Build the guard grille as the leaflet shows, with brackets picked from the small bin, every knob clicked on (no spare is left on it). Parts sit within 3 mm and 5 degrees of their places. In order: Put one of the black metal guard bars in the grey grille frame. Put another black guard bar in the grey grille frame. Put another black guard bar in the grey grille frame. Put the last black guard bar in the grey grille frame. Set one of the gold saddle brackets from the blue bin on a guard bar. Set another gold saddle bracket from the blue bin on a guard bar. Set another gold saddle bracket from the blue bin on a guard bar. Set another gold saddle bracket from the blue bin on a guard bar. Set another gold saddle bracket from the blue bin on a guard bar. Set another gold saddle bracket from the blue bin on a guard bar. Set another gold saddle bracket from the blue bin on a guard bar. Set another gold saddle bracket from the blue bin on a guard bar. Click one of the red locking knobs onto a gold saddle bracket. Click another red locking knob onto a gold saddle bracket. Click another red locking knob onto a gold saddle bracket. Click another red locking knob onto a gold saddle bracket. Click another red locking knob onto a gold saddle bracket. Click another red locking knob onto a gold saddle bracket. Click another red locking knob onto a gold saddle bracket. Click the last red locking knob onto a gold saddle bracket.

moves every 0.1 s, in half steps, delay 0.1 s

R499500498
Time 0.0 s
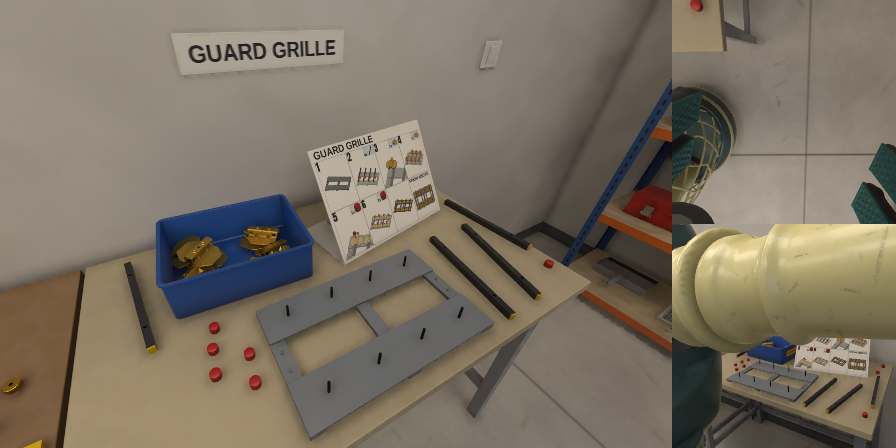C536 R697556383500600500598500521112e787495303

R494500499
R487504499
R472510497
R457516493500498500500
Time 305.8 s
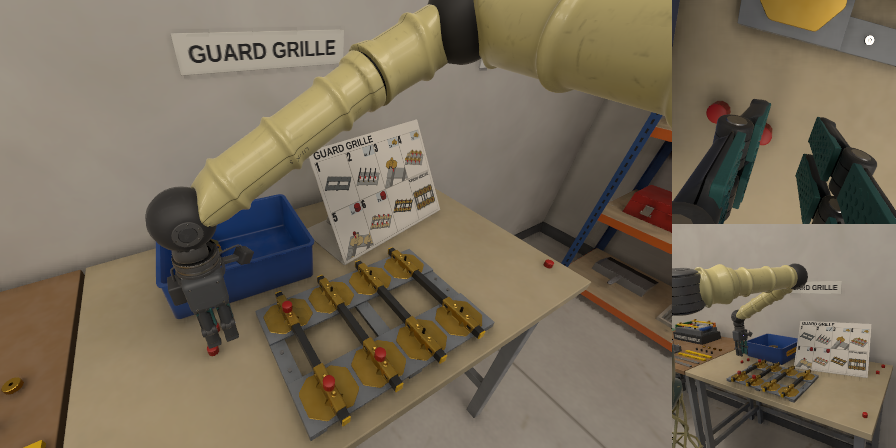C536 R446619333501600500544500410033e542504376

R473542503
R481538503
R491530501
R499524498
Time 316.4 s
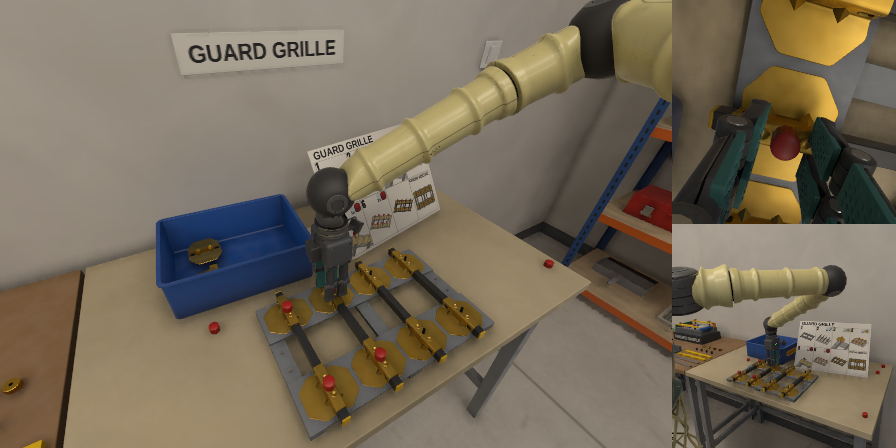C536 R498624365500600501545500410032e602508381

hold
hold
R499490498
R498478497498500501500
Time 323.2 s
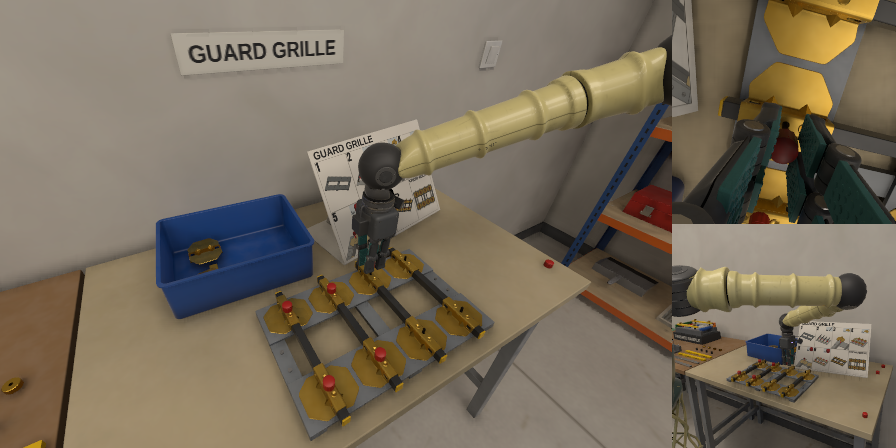C536 R521619378500600500545500410017e632516372

R501506497
R501508497
R499508498
R499506498
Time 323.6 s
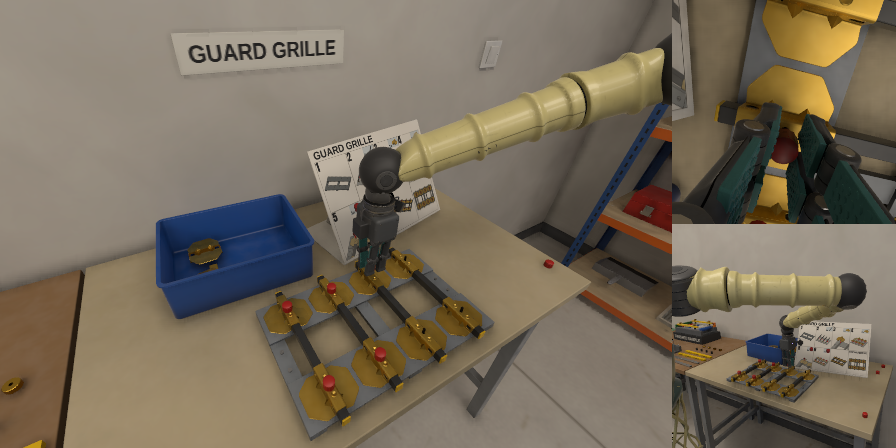C536 R521621378500600500545500410017e632516373

hold
hold
hold
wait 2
R500500500
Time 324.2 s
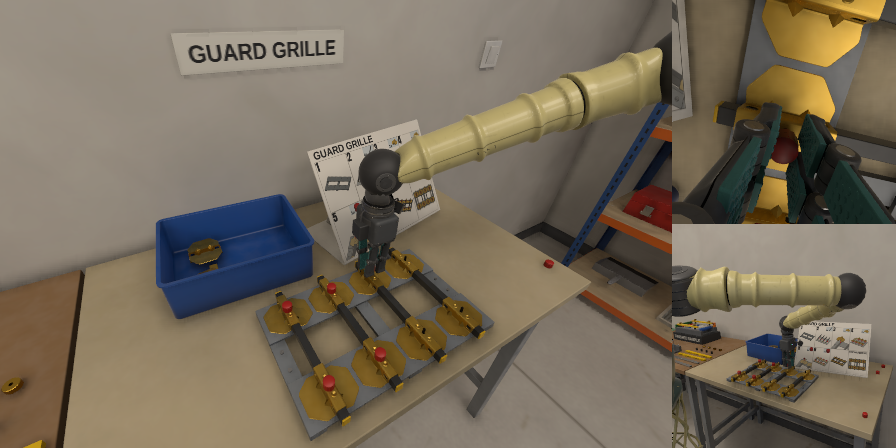C536 R521621378500600500545500410017e632516373

hold
R502500499
R502502499
R502504499
R500506500
R500506500
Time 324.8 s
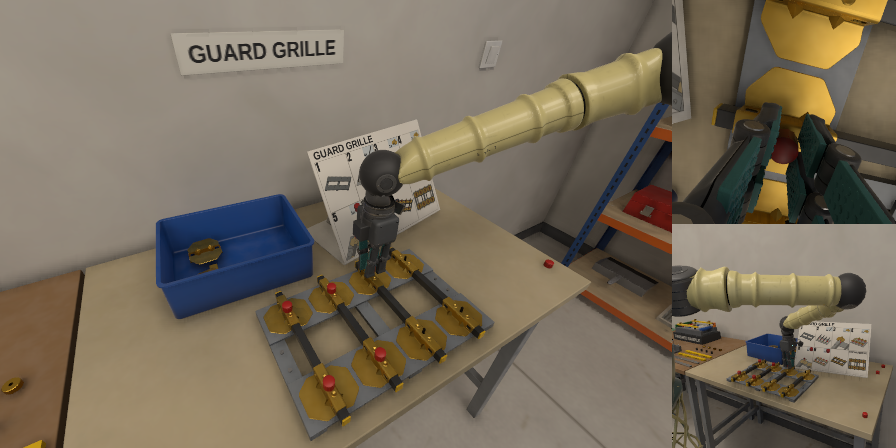C536 R521622378500600500545500410017e631516373

R500506500
R500508500
R500508500
R500506500
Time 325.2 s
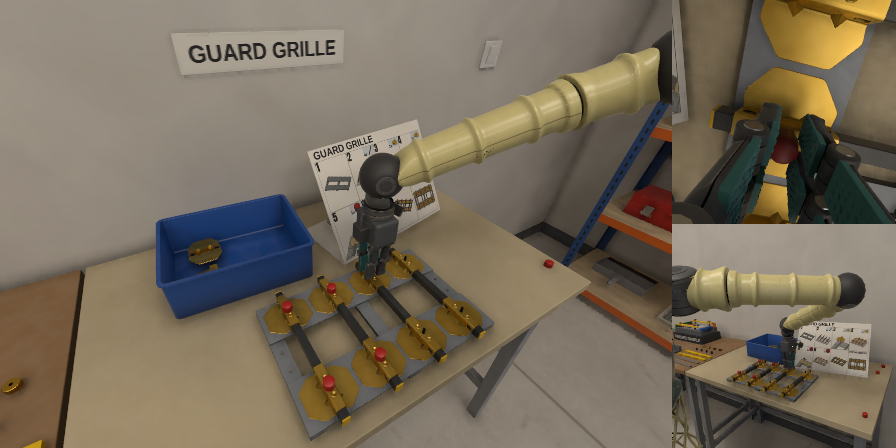C536 R521624378500600500545500411017e630515373

R500506500
R500506500
R500506500
hold
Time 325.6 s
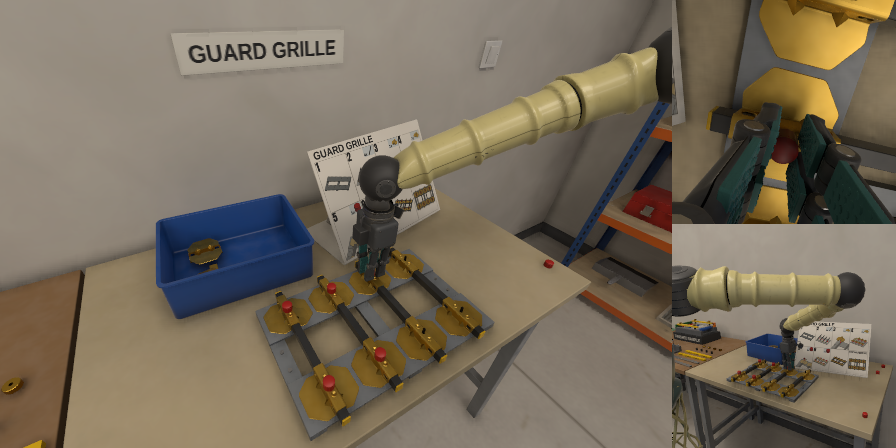C536 R521624377500600500545500411017e630515373

R501506502
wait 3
R501502502
R501500502
R501498502
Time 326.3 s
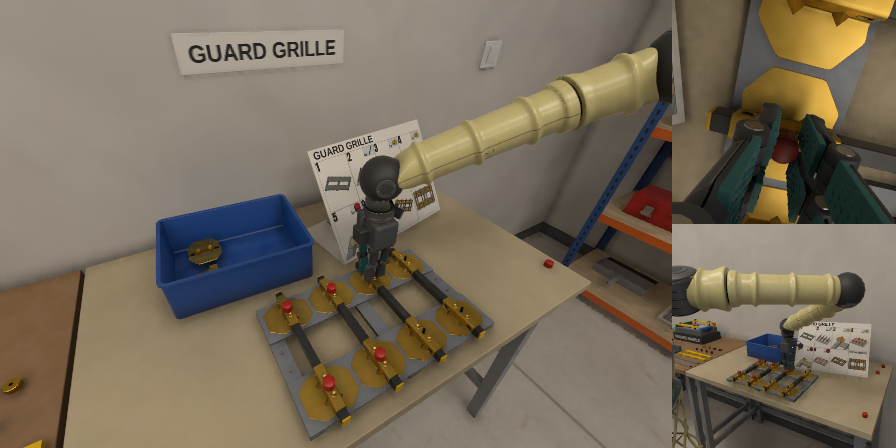C536 R521624377499600500545500411017e630515373

hold
R500496500
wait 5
R499498498
hold
hold
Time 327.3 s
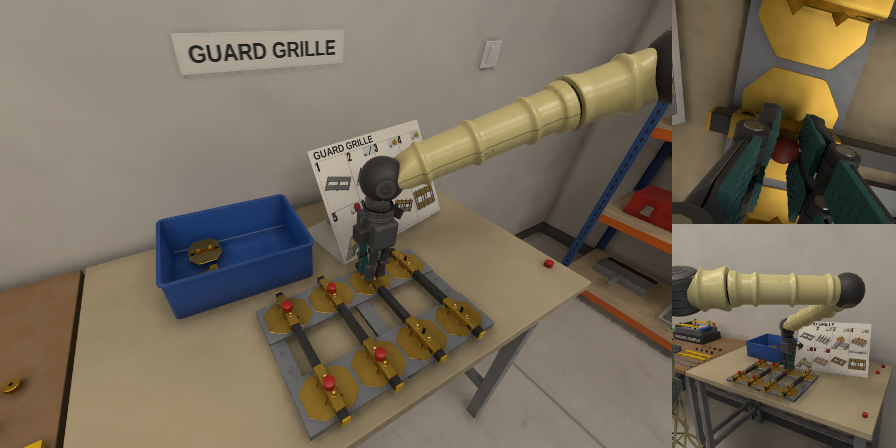C536 R521624377500600500545500410017e630515373

hold
R502498499500500500515
hold
hold
R499500498
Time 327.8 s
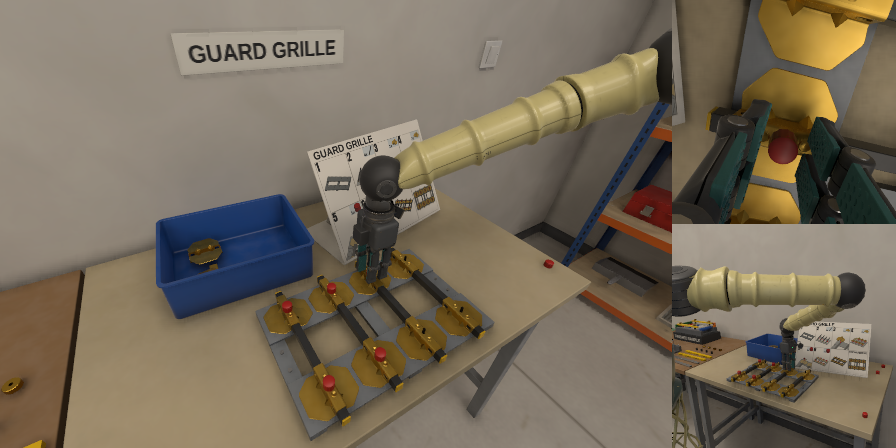C536 R522624377500600500545500410032e631515373

hold
hold
hold
R502488499
R503478501
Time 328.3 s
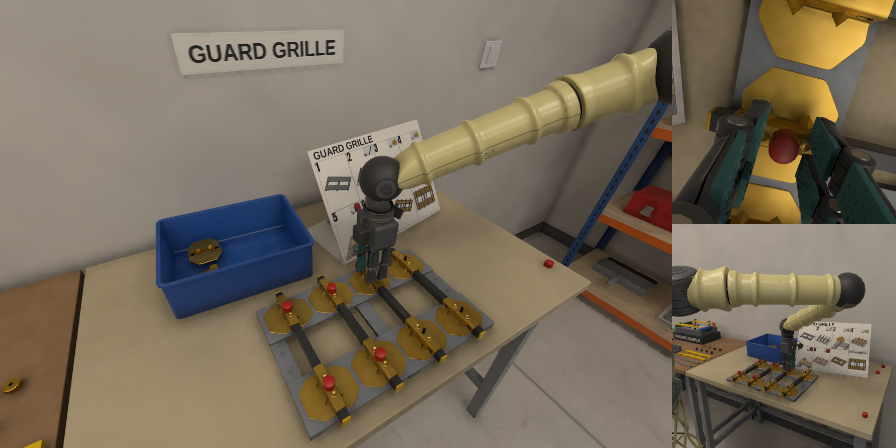C536 R522624377500600500545500410032e631516373

R506462501500498500500
R514450503500496500504
R539444508500488500500
R564446518499480498500
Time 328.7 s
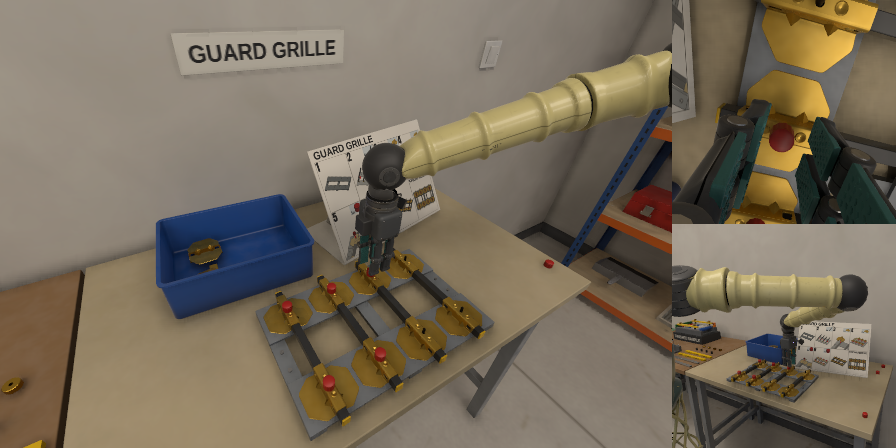C536 R524615378499600500547500412035e640519369

R578454528499474498500
R577464538500472500500
R577478548502472499500
R580486555501472497500
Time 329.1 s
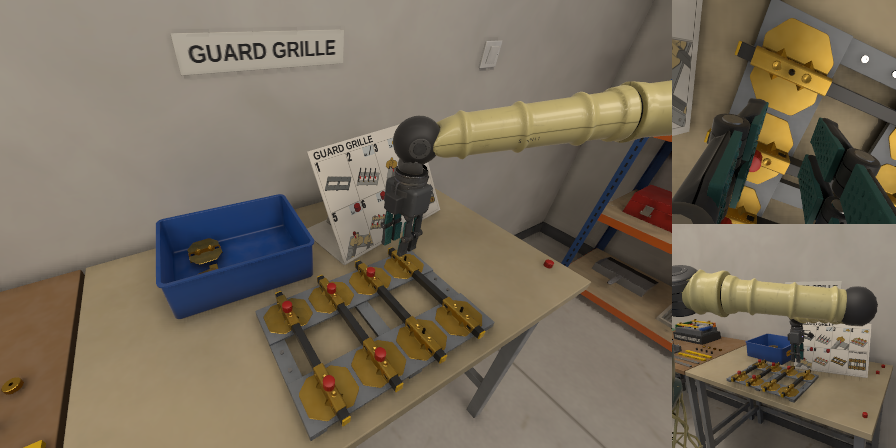C536 R540606385499600500563501422036e657527357

R581490562501470497504
R581492564500470500503
R578496564500470500500
R577498562501470497500
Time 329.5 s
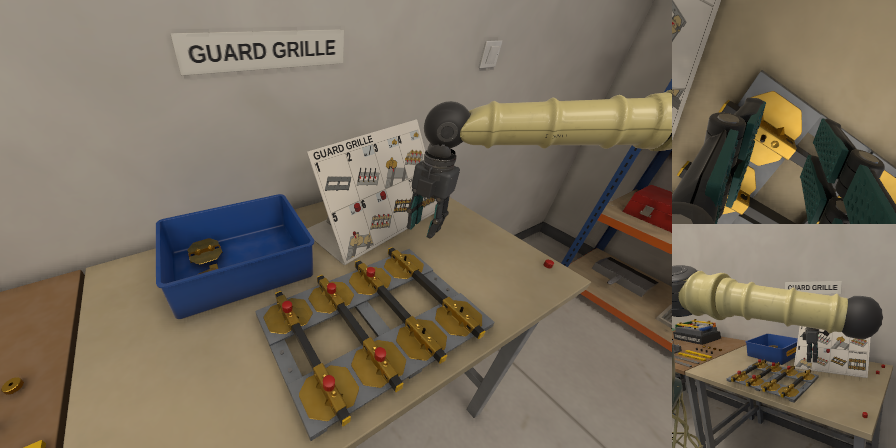C536 R558604399499600499578500438039e667531348

R571492561502470499500
R566488560502470499500
R569488558502470499503
R572488558502470499504
